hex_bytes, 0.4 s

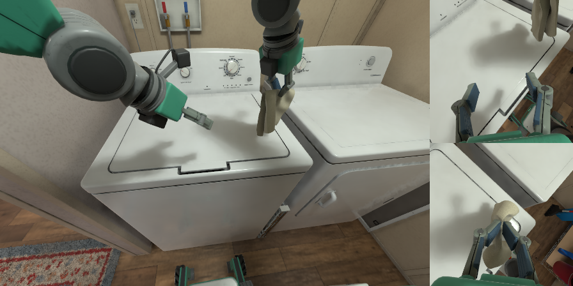R 183 177 393, 37 89 28, 62 0 -79, 4. L -54 206 297, 39 75 53, 84 -6 -53, 82. Base. Head -8 44. Camera 1300, 0 70 72, 100 0 0

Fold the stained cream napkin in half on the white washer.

80F7AB7BF7F771F803FDEA38A6C8F3680A3F9C046C800800800800800
